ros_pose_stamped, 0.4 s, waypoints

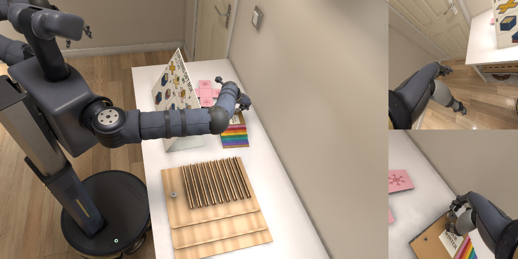R 691 -338 59, 0 0 -100, 97 -26 0, 40, tips 15 19 125, 24 74 125, 6 74 125, -10 40 66, -21 40 59. L 317 374 282, 0 0 -100, -100 0 0, 96, tips 15 12 123, 21 -106 124, 4 -106 125, -13 -107 122, -28 -104 102. Base. Camera -168 -729 1002, 50 38 -78, 66 -75 6
right_pose: {position: {x: 0.6912, y: -0.3375, z: 0.0590}, orientation: {x: 0.792, y: 0.610, z: -0.001, w: 0.000}}
right_gripper: {position: 0.0396}
right_thumb: {thumb_x: 0.0150, thumb_y: 0.0195, thumb_z: 0.1247}
right_index: {index_x: 0.0242, index_y: 0.0740, index_z: 0.1250}
right_middle: {middle_x: 0.0062, middle_y: 0.0742, middle_z: 0.1254}
right_ring: {ring_x: -0.0101, ring_y: 0.0402, ring_z: 0.0656}
right_little: {little_x: -0.0211, little_y: 0.0395, little_z: 0.0590}
left_pose: {position: {x: 0.3168, y: 0.3739, z: 0.2824}, orientation: {x: -0.707, y: 0.707, z: 0.000, w: 0.000}}
left_gripper: {position: 0.0960}
left_thumb: {thumb_x: 0.0150, thumb_y: 0.0120, thumb_z: 0.1231}
left_index: {index_x: 0.0211, index_y: -0.1057, index_z: 0.1242}
left_middle: {middle_x: 0.0040, middle_y: -0.1062, middle_z: 0.1253}
left_ring: {ring_x: -0.0126, ring_y: -0.1069, ring_z: 0.1215}
left_little: {little_x: -0.0281, little_y: -0.1044, little_z: 0.1022}
base: {forward: 0.0000, left: 0.0000, turn_left: 0.000}

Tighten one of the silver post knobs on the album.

right_pose: {position: {x: 0.6909, y: -0.3384, z: 0.0592}, orientation: {x: 0.692, y: 0.722, z: -0.002, w: -0.001}}
right_gripper: {position: 0.0391}
right_thumb: {thumb_x: 0.0151, thumb_y: 0.0195, thumb_z: 0.1247}
right_index: {index_x: 0.0242, index_y: 0.0745, index_z: 0.1250}
right_middle: {middle_x: 0.0062, middle_y: 0.0741, middle_z: 0.1254}
right_ring: {ring_x: -0.0102, ring_y: 0.0402, ring_z: 0.0654}
right_little: {little_x: -0.0208, little_y: 0.0395, little_z: 0.0591}
left_pose: {position: {x: 0.3169, y: 0.3740, z: 0.2822}, orientation: {x: -0.707, y: 0.707, z: 0.000, w: 0.000}}
base: {forward: 0.0000, left: -0.0002, turn_left: 0.000}
